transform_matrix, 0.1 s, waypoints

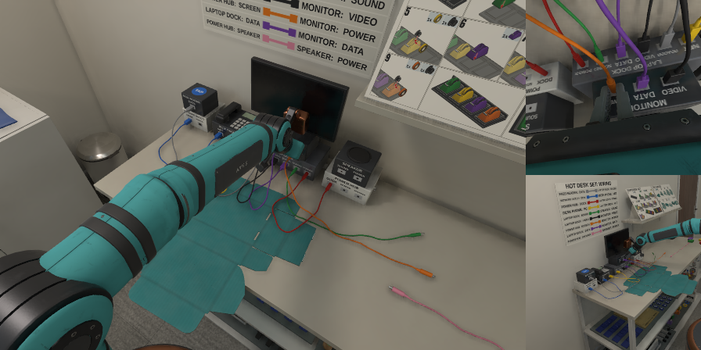R 813 154 929, 63 9 -77, -14 99 0, 11. Camera 227 -213 1555, 53 43 -73, 66 -76 3
matrix: -0.761 -0.145 0.633 0.813 -0.111 0.990 0.092 0.154 -0.639 0.000 -0.769 0.929; gripper: 0.011

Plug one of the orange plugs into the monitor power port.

matrix: -0.672 -0.145 0.726 0.812 -0.099 0.989 0.106 0.154 -0.734 0.000 -0.680 0.931; gripper: 0.000
